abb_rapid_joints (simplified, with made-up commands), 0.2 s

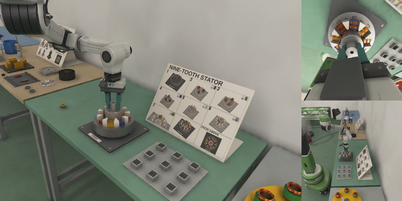R joints -51 68 106 130 -63 -92 -115, 591 -89 129, 0 0 -100, 56 -83 0, 33. Torso joints 565. Base. Camera -1 -755 616, 70 55 -46, 64 -77 5
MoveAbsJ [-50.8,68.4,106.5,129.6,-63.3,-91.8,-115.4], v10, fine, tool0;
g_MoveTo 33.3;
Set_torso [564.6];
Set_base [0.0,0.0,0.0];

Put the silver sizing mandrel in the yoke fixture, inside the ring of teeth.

MoveAbsJ [-51.3,67.5,108.8,128.3,-61.0,-90.1,-114.5], v100, fine, tool0;
g_MoveTo 0.0;
